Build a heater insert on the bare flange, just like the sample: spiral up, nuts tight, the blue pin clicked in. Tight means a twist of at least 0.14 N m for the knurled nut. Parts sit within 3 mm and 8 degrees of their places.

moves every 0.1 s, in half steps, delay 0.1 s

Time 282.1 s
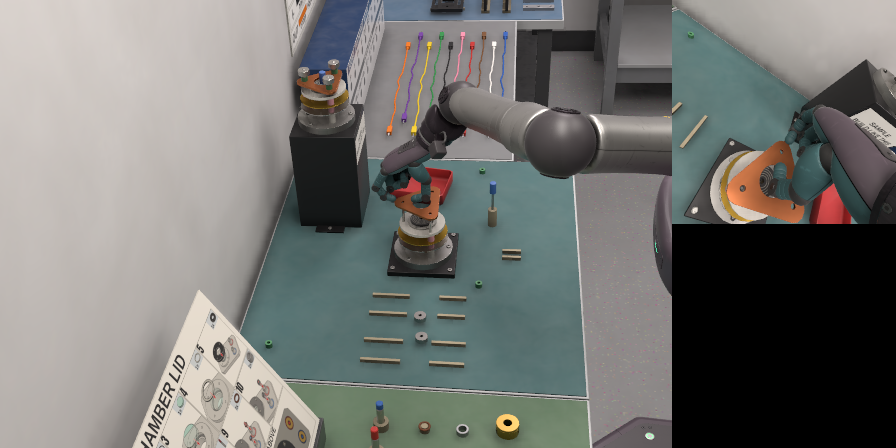C537 R511764620502600495403504524017t517525607i517568608m506545563r490543556l478542551e566685540

R504500501
R504500501497500501500
R503500503496500501500
R503500503494500500500
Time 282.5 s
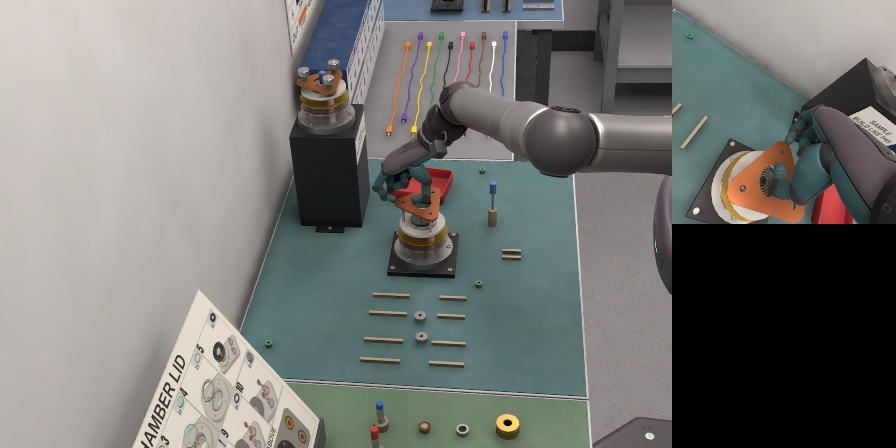C537 R511765620502600493403503524017t517525607i517568608m506545563r490543556l478542551e565685541

R503502503494500500500e495506509
R503502503496500501500
R503502503496500501500
hold
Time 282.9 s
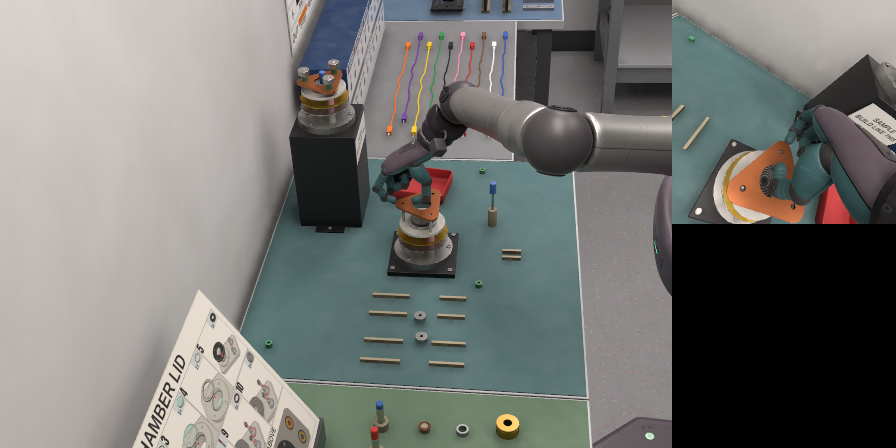C537 R512765620501600490403504524017t517525607i517568608m506545563r490543556l478542551e565686543

R502500501497500501500
R502502501
hold
hold
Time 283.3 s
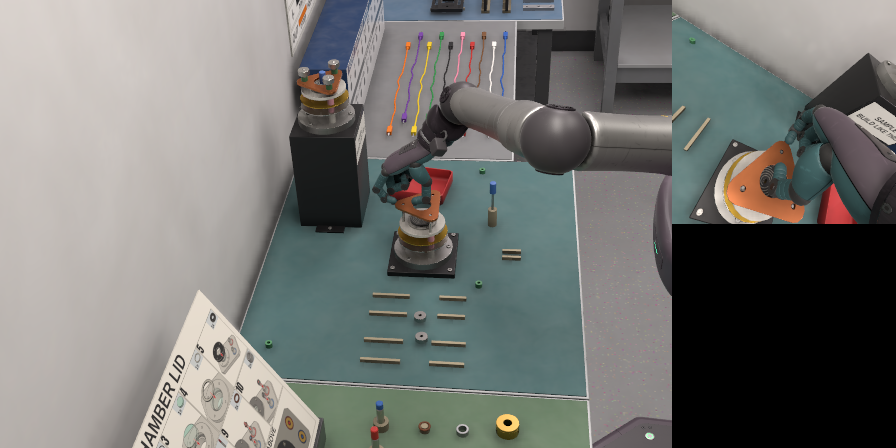C537 R511766620501599489403504524017t517525607i517568608m506545563r490543556l478542551e564686543

R502500501
hold
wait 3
R504498501497500501500
R504500501
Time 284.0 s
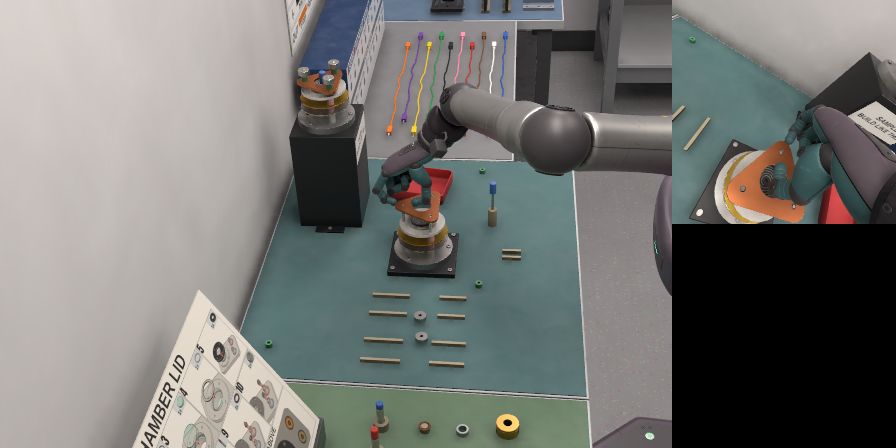C537 R511766620501599489403503524017t517525607i517568608m506545563r490543556l478542551e564686543

R503504503496502501500
R501506503
R502506501496500501500
R502506501
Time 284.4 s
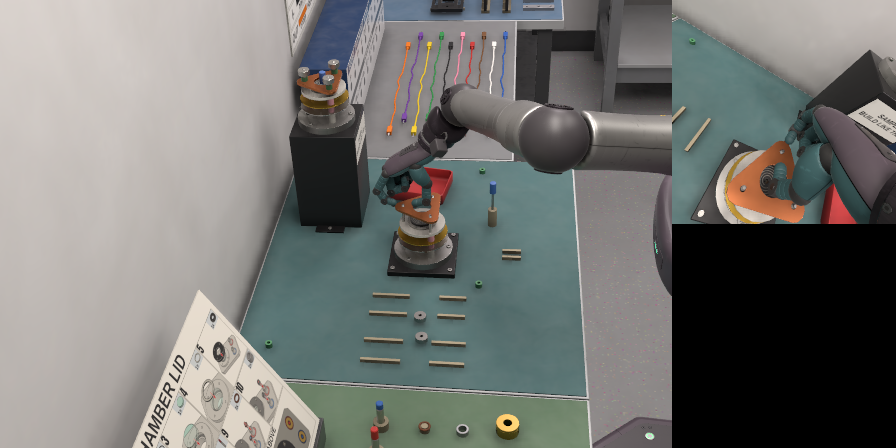C537 R511767620500599487403504525017t517525607i517568608m506545563r490543556l478542551e564686544

R504506501497500501500
R504506501
R502506501
R502504501
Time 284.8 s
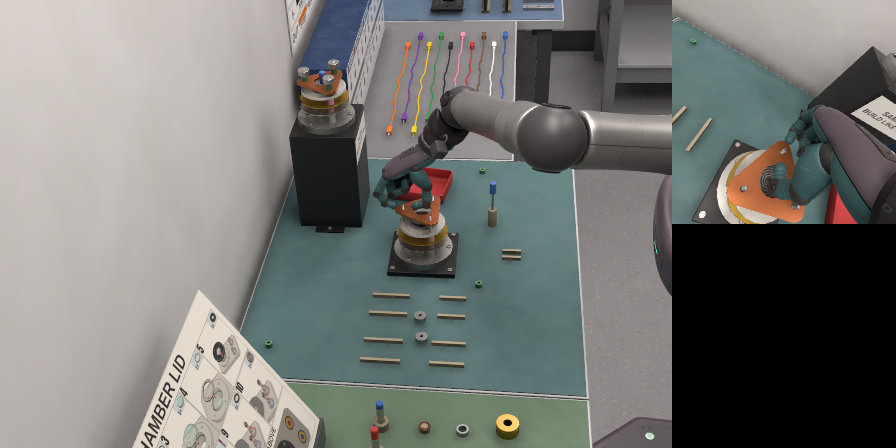C537 R511769620500599486403503525017t517525607i517568608m506545563r490543556l478542551e563686545

R502504501
R502504501
R504504501
R502498501
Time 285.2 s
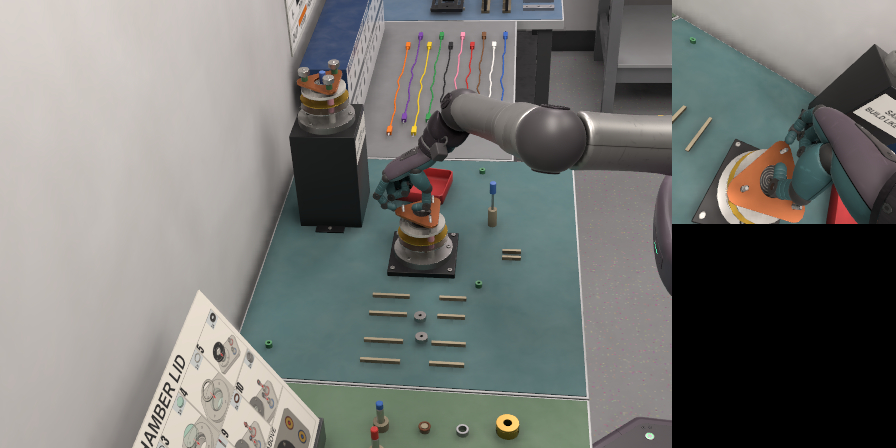C537 R511770620500599486403503525017t517525607i517568608m506545563r490543556l478542551e563687545

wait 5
Rt501516493
Rt500508497i501493498
Rt500499500i500500501
Rt500497500i500502500
Rt500495501i500505500
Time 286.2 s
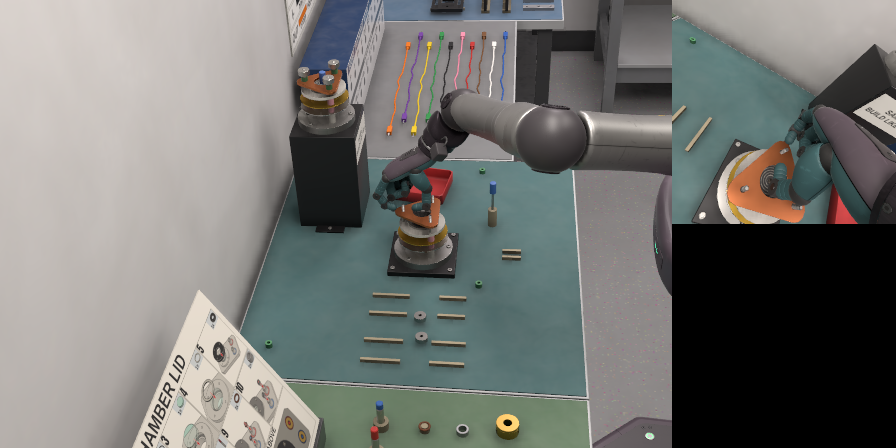C537 R511769620500599486403503525018t517524607i517568609m506545563r490543556l478542551e563686545

Rt500497500m500499502r500499501l500499501
Rt500499499m500499505r500499502
Ri500501499m500498507r500498506l500498505
Rm500499507r500499504l500499503
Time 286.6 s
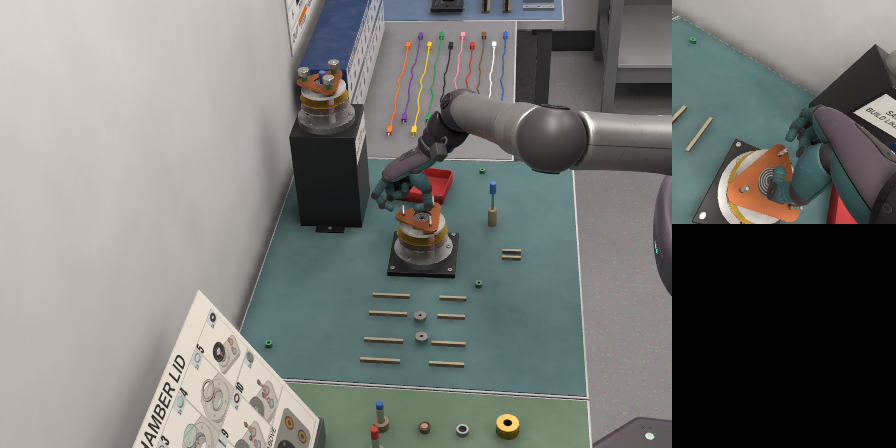C537 R511770620500599486403503525022t517521607i517573608m506544568r490541558l478541553e563687545

Rm500500506l501499505
R504496501r500498503l501499504
R504494501r500498503l501499504
Rm500500501r500499503l500500502
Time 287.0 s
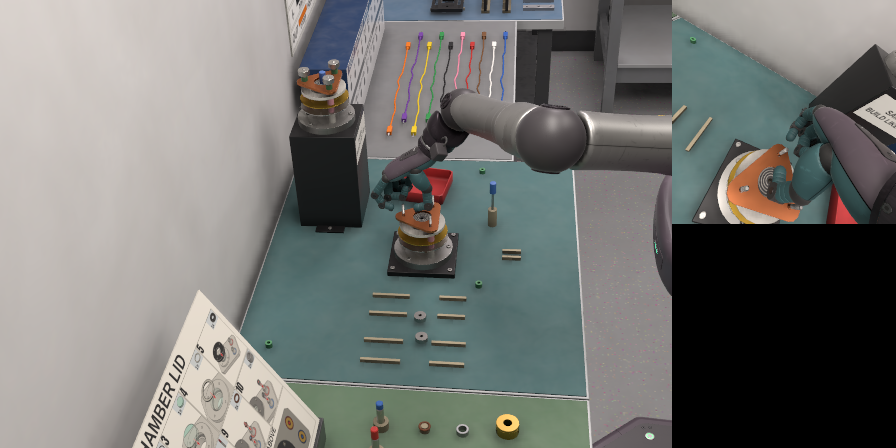C537 R511769620500599486403503525022t517521606i517573608m506544573r490539563l479539558e563686545

Rl500500501
Rr500501501
Rr500501501
Rr500501501
R501494503r500500501
R501488503
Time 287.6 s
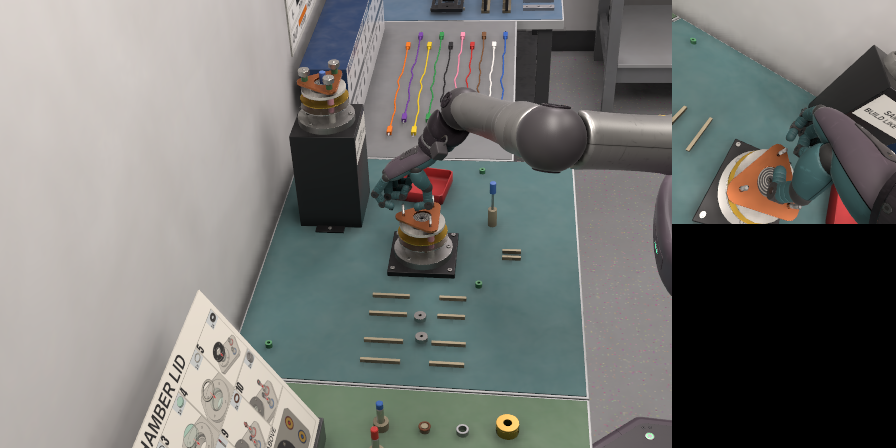C537 R511769620500599486403504525022t517521606i517573608m506543574r490540565l479539559e563686545

R502474501
R504462499t500501500i500499500
R514458490502496501500t500502499i500498499
R529462479504490501500t500505499i500496499m500500497r500501498l500501498e520476475
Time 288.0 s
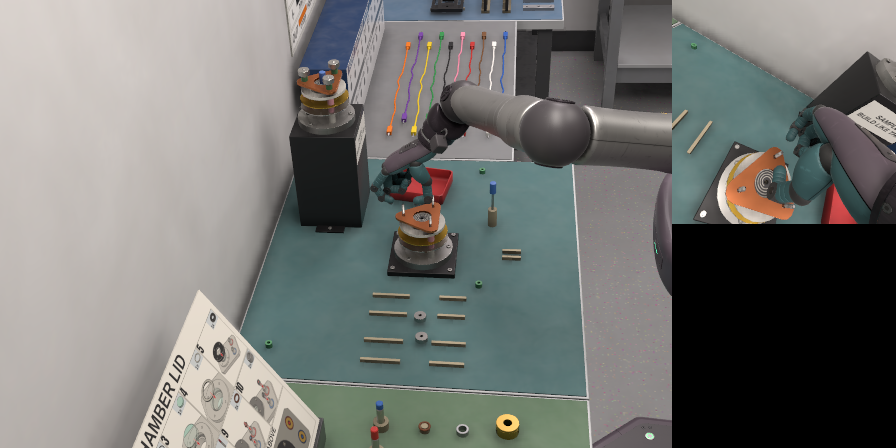C537 R512763619500599486403503524021t517522606i517572607m506543574r490540566l479539559e565682544

R547474460508482501500t500502500i500498500m500501500r500501500l500501500e528478459
R563486444510476502500t500505499i500495499m500500498r500500498l500500499e534480447
R574496431512472502500t500499500i500499500m500500502r500500501l500499501e543478439
R582502428512470502500t501505499i501494499m500500499r500500499l500500499e547480436
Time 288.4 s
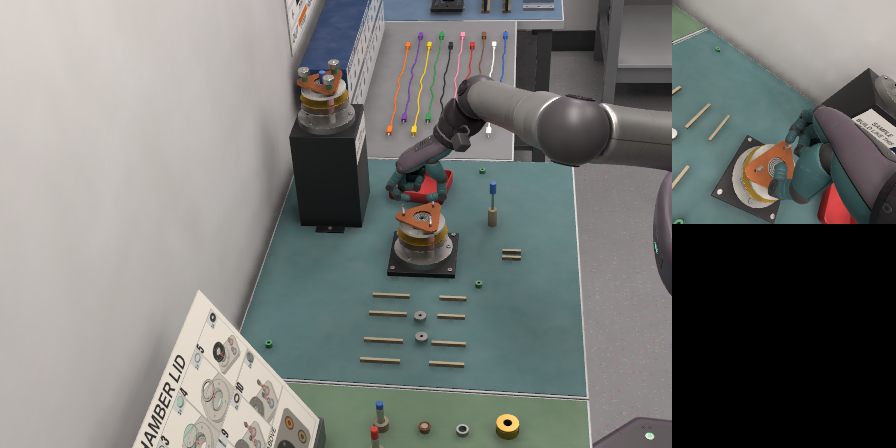C537 R522760611500600492401501512014t517526605i517567606m506544572r490540564l479539559e571678536

R582510428512470502500t500499501i500499501m500500502r500500502l500500501e545484440
R578518433510470502500t501504499i501495499m500500499r500500499l500500499e540492449
R573536441508472501500t500499501i500500501m500500501r500500501l500500501e525504460
R567556452504476499500t500503499i500497499m500500499r500500499l500500499e507520475
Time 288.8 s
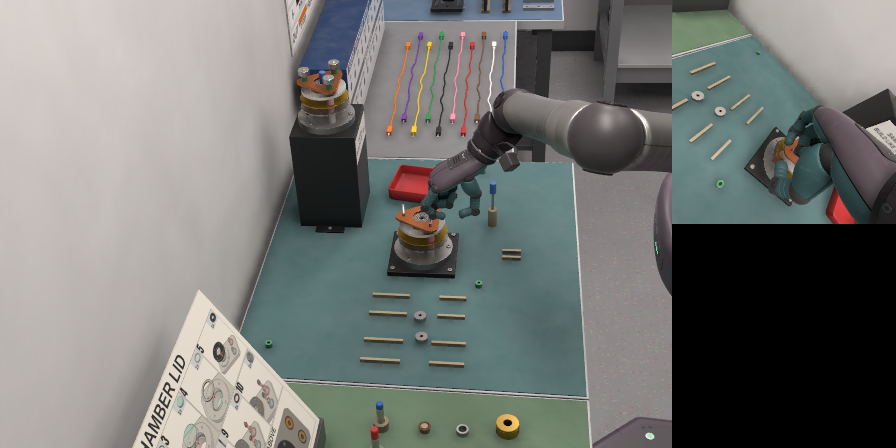C537 R535763598499600499400499493011t517528605i518564606m506544573r490540565l478539558e579677526

R555574465502482501500t500499501i499503501m500500501r500500501l500500501e487536489
R541588476500488500500m500500501e472550500
R524590487500492500500e466558507
R512586496e466562511
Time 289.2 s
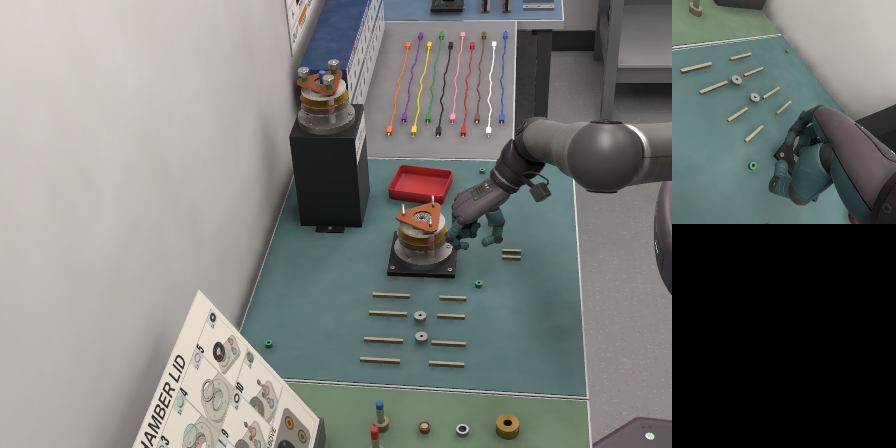C537 R543778593499600500401499484013t517527606i517567607m506544574r490540566l478539559e575684525

R506574500e471556511
R504558501e478546509
R504538501e486532508
R504524501
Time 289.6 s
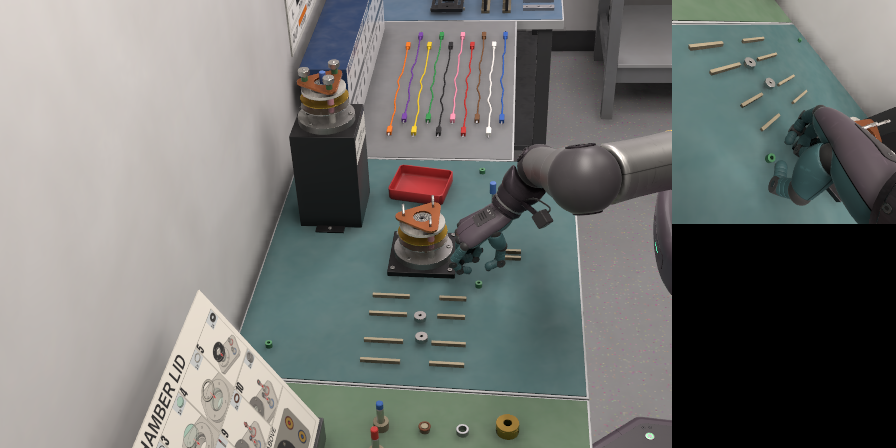C537 R543789593499600500401499484013t517527606i517567607m506544574r490540566l478539559e571693526

hold
hold
hold
R502504501
R500508500
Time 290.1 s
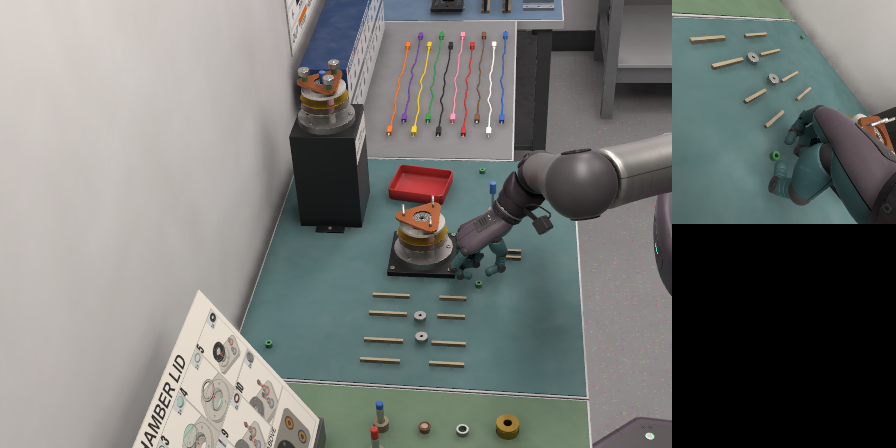C537 R543791593499600500401499484013t517527606i517567607m506544574r490540566l478539559e570694527

R502516501
R502520501
R504520501
R501514503
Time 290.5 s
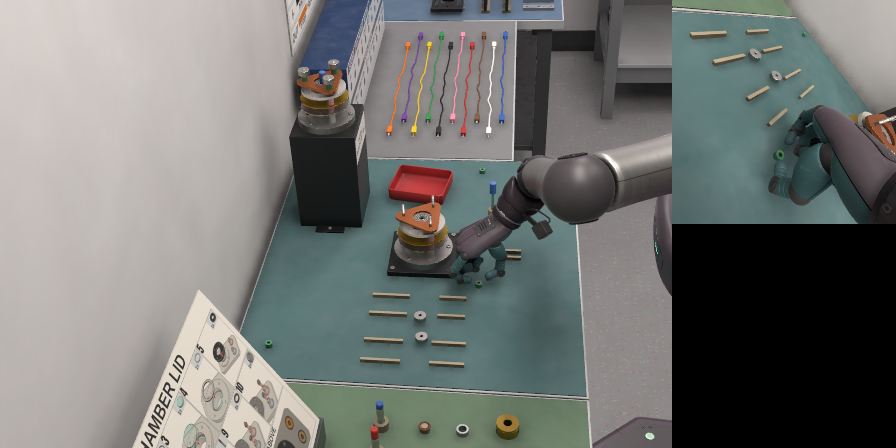C537 R543794593499600500401499484013t517527606i517567607m506544574r490540566l478539559e569697527

R501508503
hold
hold
hold
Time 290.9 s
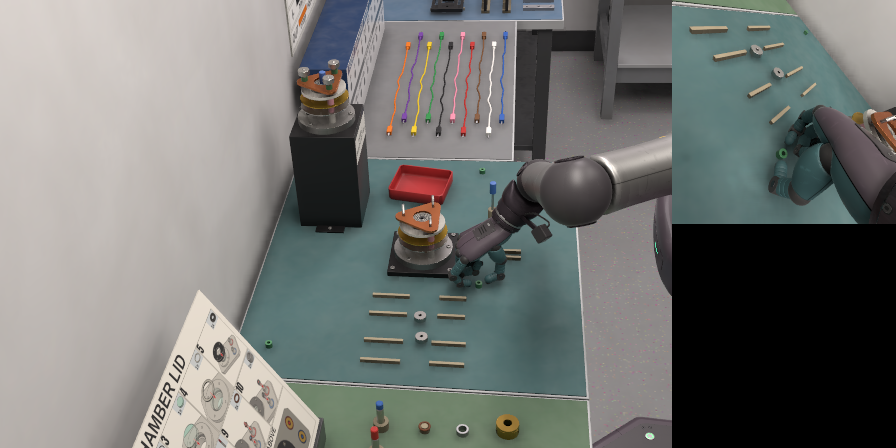C537 R543795593499600500401499484013t517527606i517567607m506544574r490540566l478539559e569698527

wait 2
R502502501
hold
R502504501
hold
R503504503
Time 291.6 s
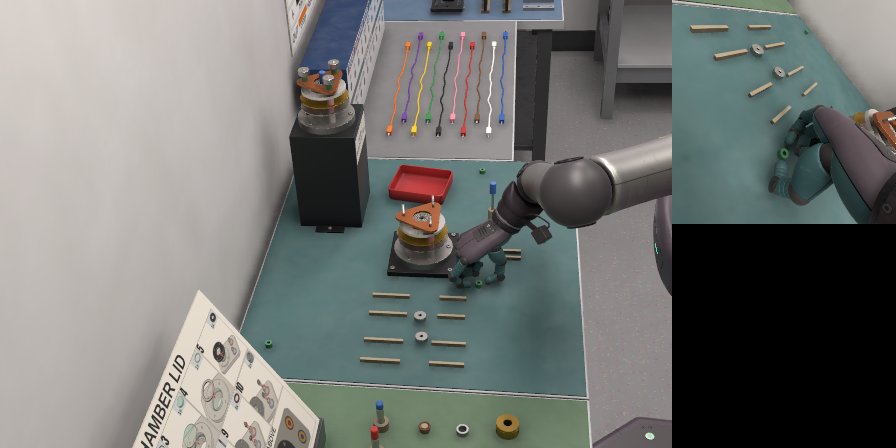C537 R543796593499600500401499484013t517527606i517567607m506544574r490540566l478539559e569698527

hold
R502504501
hold
R502502501
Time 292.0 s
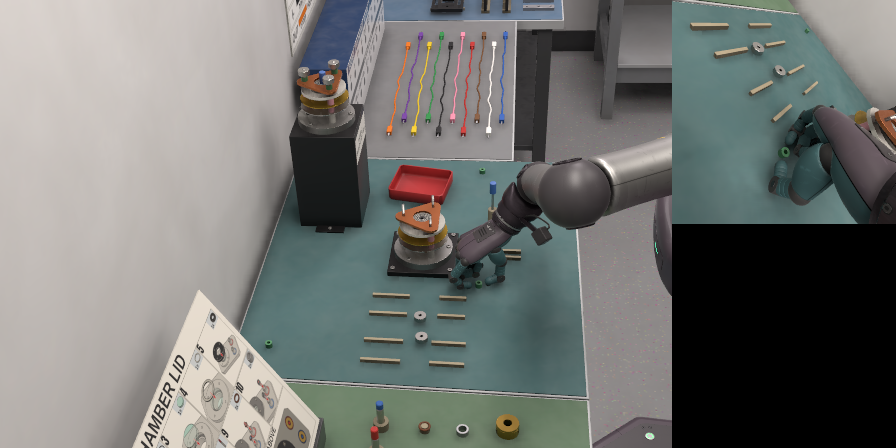C537 R543797593499600500401499484013t517527606i517567607m506544574r490540566l478539559e569699527

R502504501
Ri500500501
R502498501
hold
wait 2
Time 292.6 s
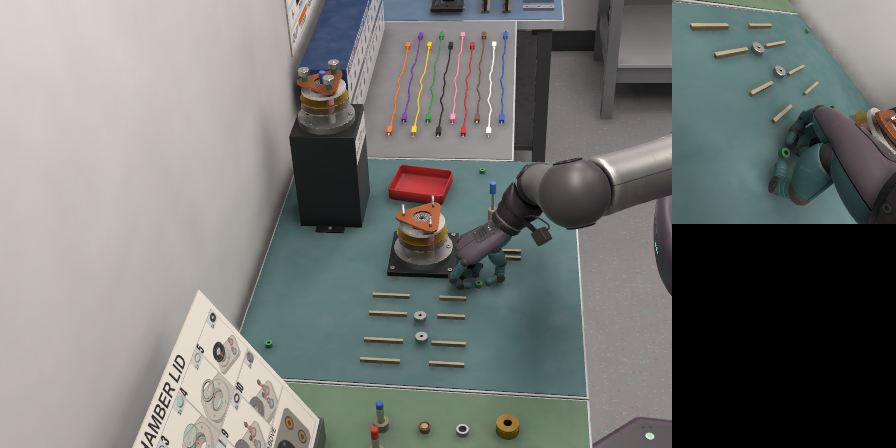C537 R543797593499600500401499484013t517527606i517566608m506544574r490540566l478539559e569698527

hold
Ri500501501
Rt500505500i500495500
hold
Ri501495500
Rt500502500i501495500
Ri501495500
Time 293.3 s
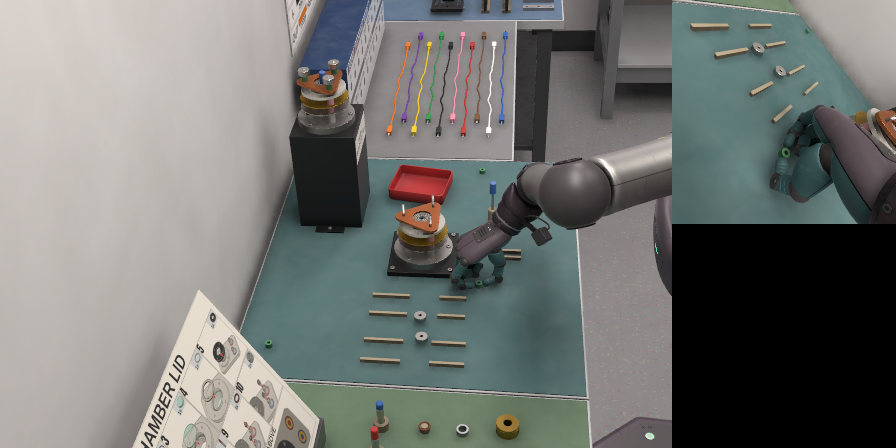C537 R543797593499600500401499484006t517532606i518562608m506544574r490540566l478539559e569698527

Rt500502500i500495500
Rt500503500i500495500
Rt500500499i500499499
R502502501t501503498i501497498m500500498r500500498l501500498
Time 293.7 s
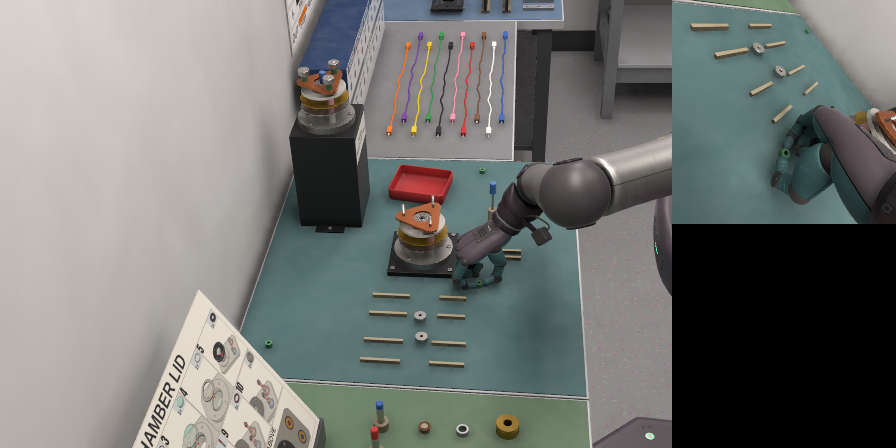C537 R543797593499600500401499484002t517533607i518557608m506544574r490540566l478539559e569698527

Rm500500497r500500497
Rt501505498i501496498m500500497l501501497
Rm500500497r500500497
Rm500500497r500500497l500500498
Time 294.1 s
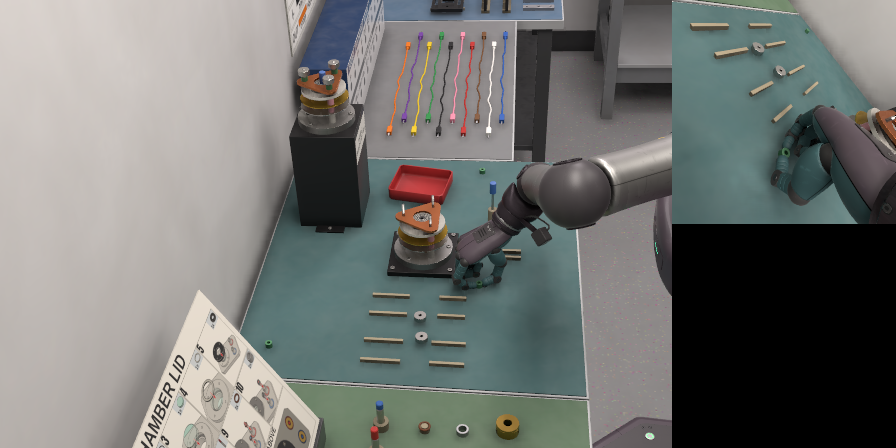C537 R543797593499600500401499484001t518534606i519557607m506544571r490540563l479540557e569699527

Rt499504499i500495499m500500497l500500498
Rm500500497r500500497l500500498
hold
Rm500500497r500501497l500501498
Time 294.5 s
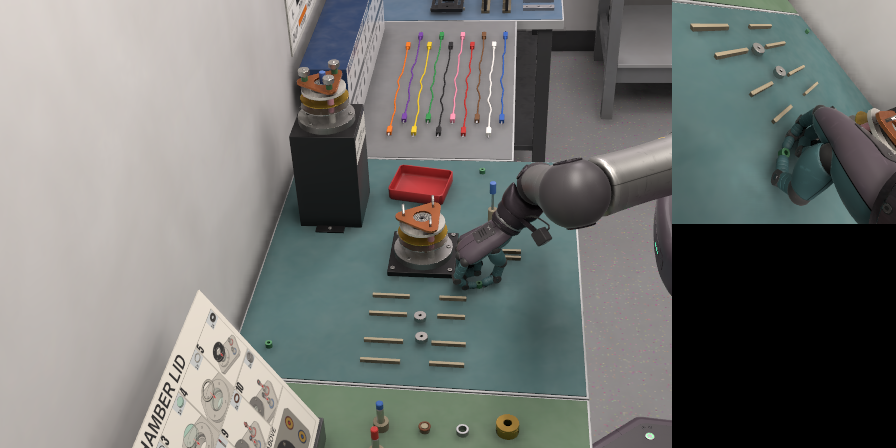C537 R543797593499600500401499484001t518534606i518557608m507544567r491540559l479540554e569698527

hold
Ri501496498m500500497l500501498
Rm500501498r499501499l500501498
hold
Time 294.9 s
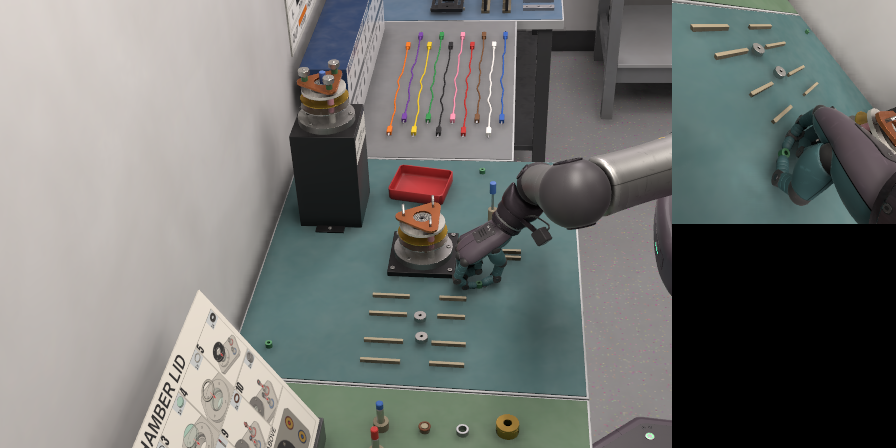C537 R543797593499600500401499484001t517534606i519557608m507544564r491541557l479541552e569698527

hold
R504498501r500501499
R502496501
R501488503
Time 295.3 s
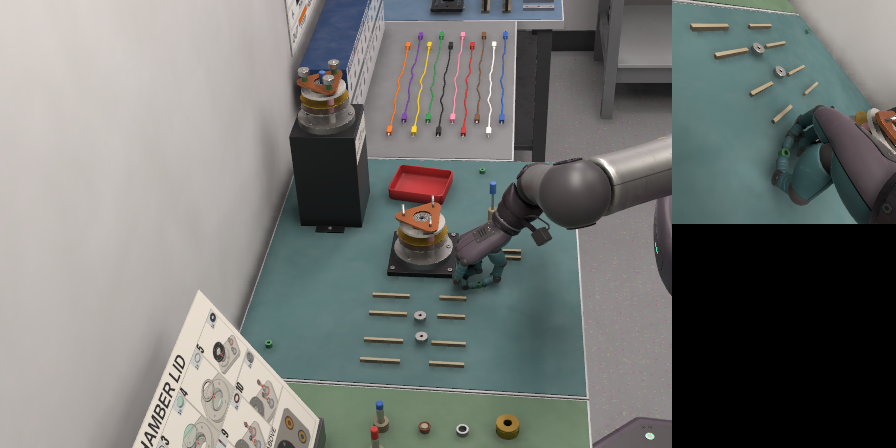C537 R543797593499600500401499484002t517534606i519557608m507545563r490542556l478542551e569698527

R501480503
R503470503
R504460501
R501442503
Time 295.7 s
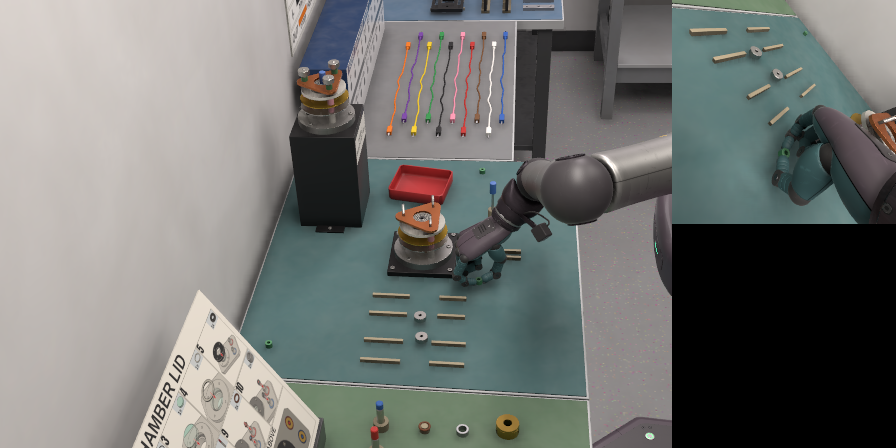C537 R543793593499600500401499484002t517534606i519557608m507545563r490542556l478542551e570695527

R499430504
R495416507e528440493
R493410508e532440493
R487410512e531442496
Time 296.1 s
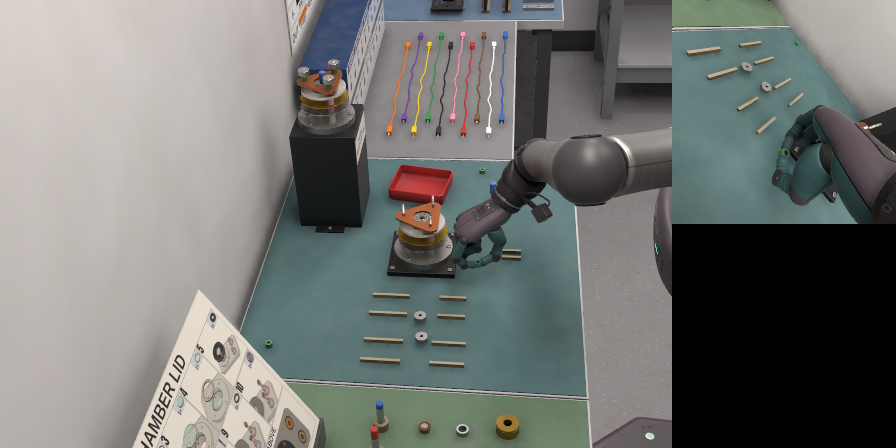C537 R542780593499600500401499484002t517534606i519557608m507545563r490542556l478542551e575684526

R481414517e526448503
R469422527e514458514
R460432534e501470522
R449450545e484488532
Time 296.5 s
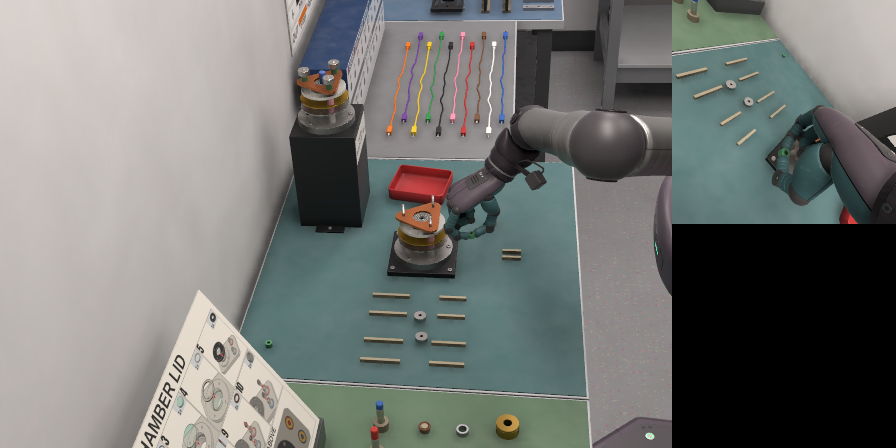C537 R538766597499600500401499484002t517534606i519557608m507545563r490542556l478542551e578676528

R444470550e472502541
R443490552e465514545
R447502547e465518545
R458510538e470520536
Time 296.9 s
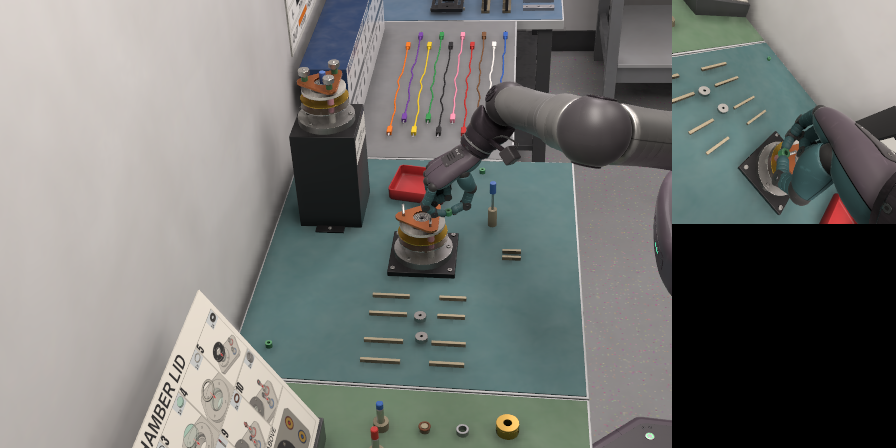C537 R528761605500600500401500484002t517534606i519557608m507545563r490542556l478542551e572677535

R473512526e478518526
R486508516
R495504509
R499502504
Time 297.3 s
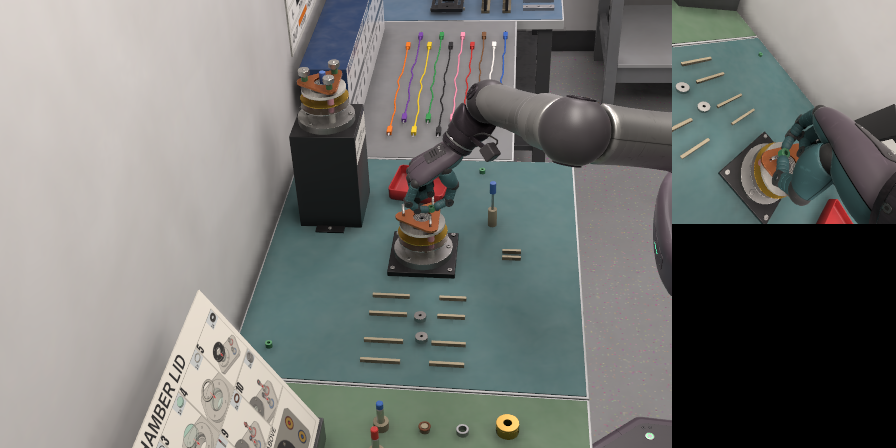C537 R523763609499600500401499484002t517534606i519557608m507545563r490542556l478542551e569680538

hold
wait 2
R504500501
R506504502
R506506502
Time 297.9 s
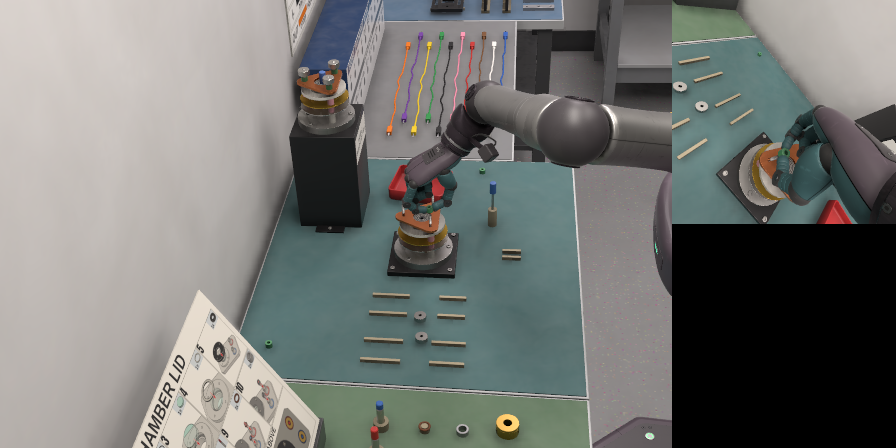C537 R522763609499600500401499484002t517534606i519557608m507545563r490542556l478542551e569680539

R506508502
R503508503
hold
R501504503
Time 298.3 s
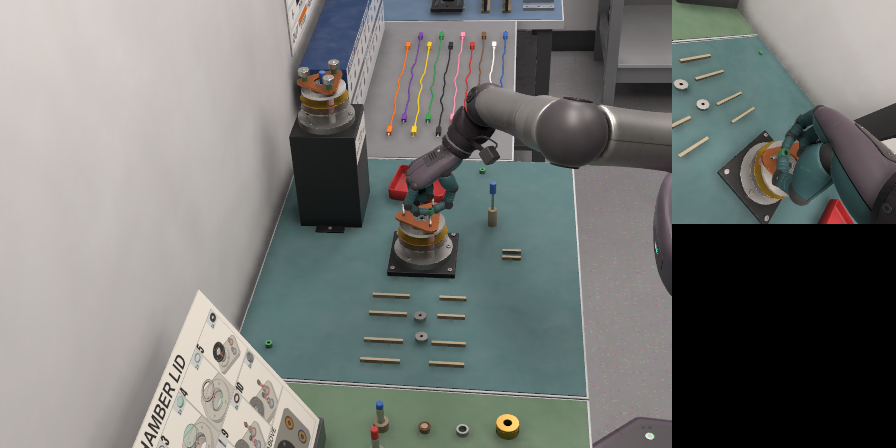C537 R523765610499600500401499484002t517534606i519557608m507545563r490542556l478542551e569681539

R502502501
R502504501
R504504501
R504504501
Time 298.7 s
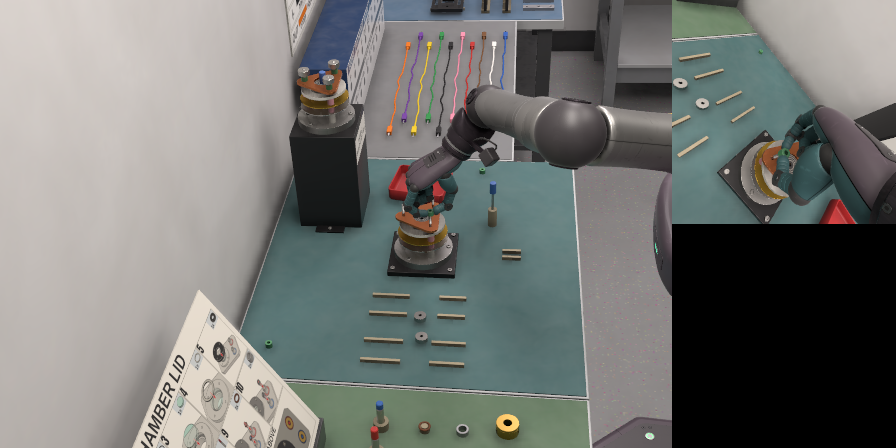C537 R523766610499600500401499484002t517534606i519557608m507545563r490542556l478542551e568681539

R502498501
Rt501503499i501495497
hold
R504498501
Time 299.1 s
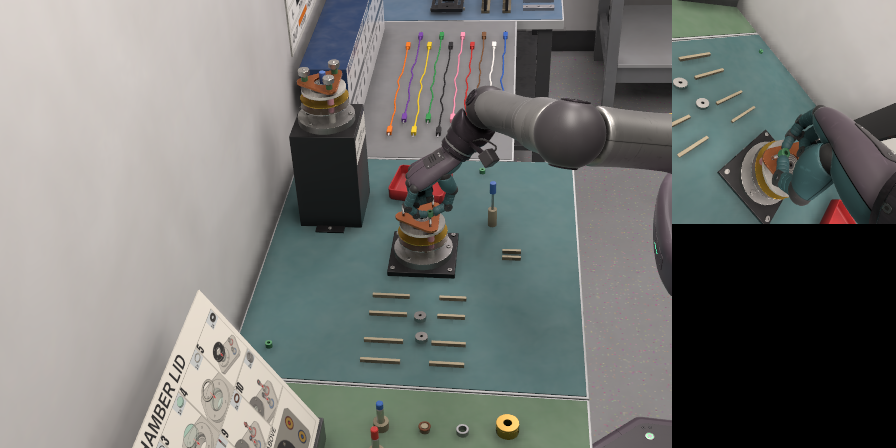C537 R523766610499600500401499484002t517534606i519557608m507545563r490542556l478542551e568681539

hold
hold
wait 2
R504500501
R504502501
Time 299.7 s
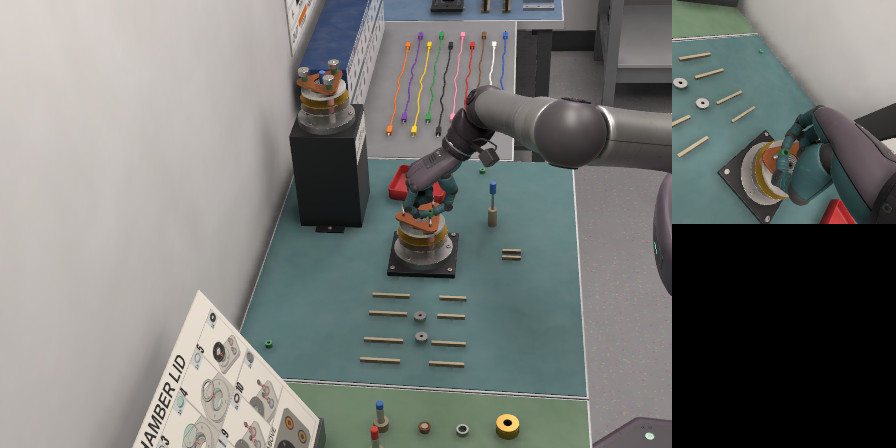C537 R523766610499600500401499484002t518534606i519557608m507545563r490542556l478542551e568681539

R504504501
R504504501
R502504501
R502506501
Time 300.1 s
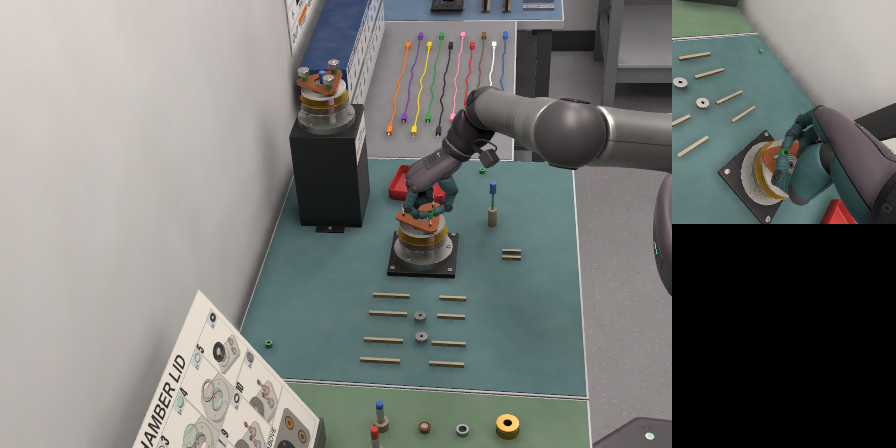C537 R523766610499600500401499484002t518534606i519557608m507545563r490542556l478542551e568681539

R502508501
R504508501
R504508501
R504506501
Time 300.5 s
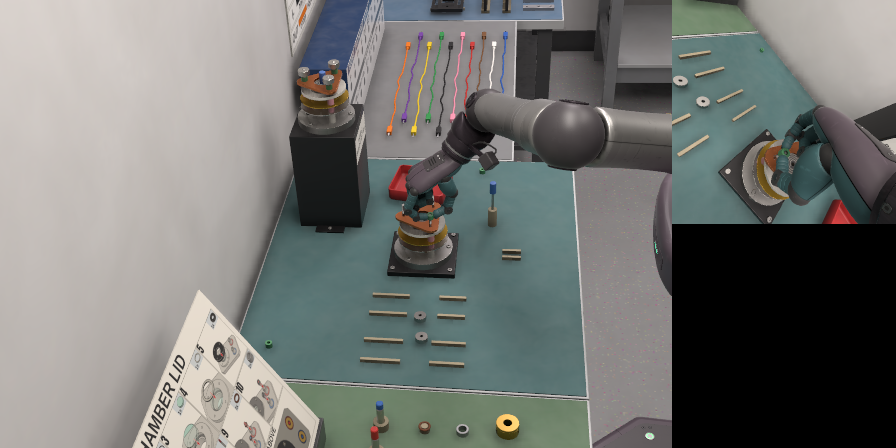C537 R523768610499600500401499484002t518534606i519557608m507545563r490542556l478542551e568682539

R504508501
R504508501
R504508501
hold
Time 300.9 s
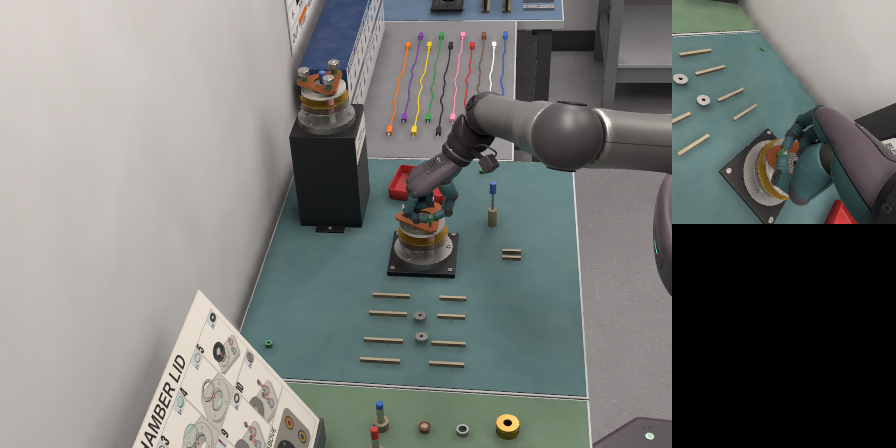C537 R523769610499600500401499484002t518534606i519557608m507545563r490542556l478542551e567682540

hold
hold
Rt500503499
Rt500501500i500498499
Rt500499500i500501500
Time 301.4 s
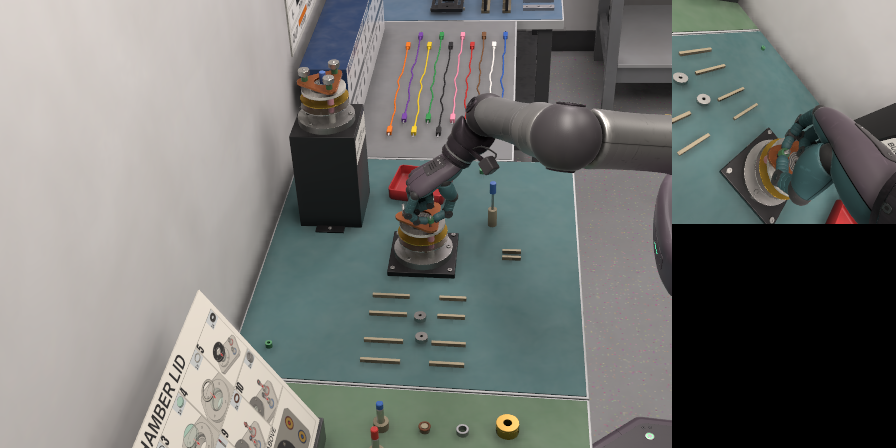C537 R523770610499600500401499484002t518534606i519557608m507545563r490542556l478542551e567683540

Rt500497501i500503500
Rt500495501i500505500
Rt500492501i499509500m500499504r500500503l500499503
Rt500496499i499507500m500500506r500499504
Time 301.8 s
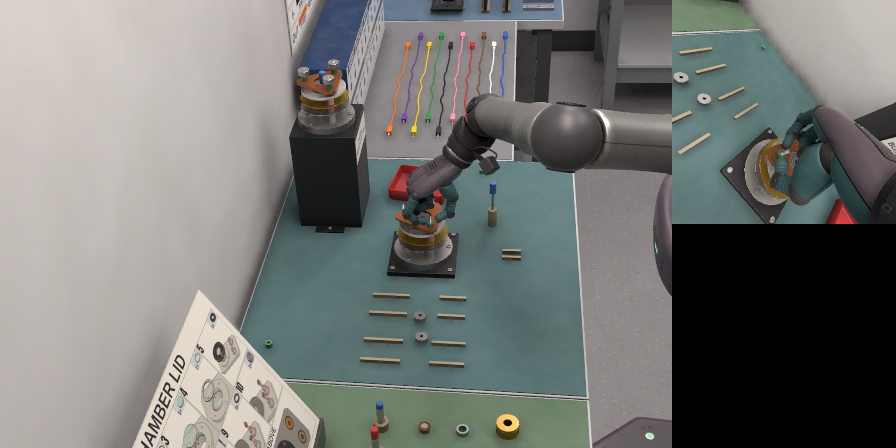C537 R523770610499600500401499484010t518528608i519563608m507544564r490542557l478541551e567683540

R502498501i499504500m500500506r500497504l501498506
Rm500500506r500498505
R502496501m500499505r500500504l500500503
Rr500500504l500500502
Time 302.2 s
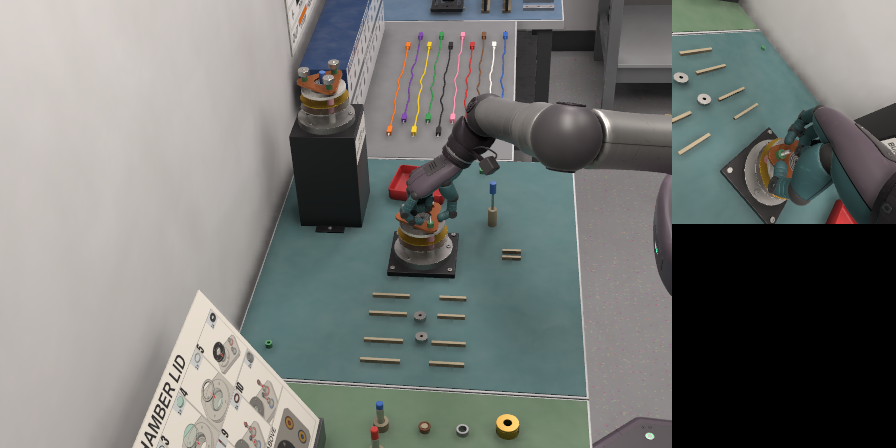C537 R523770610499600500401499484013t518527606i518567608m507544572r490540563l479540557e567683540

R502494501m500500502l500500502
Rr500500502
hold
hold
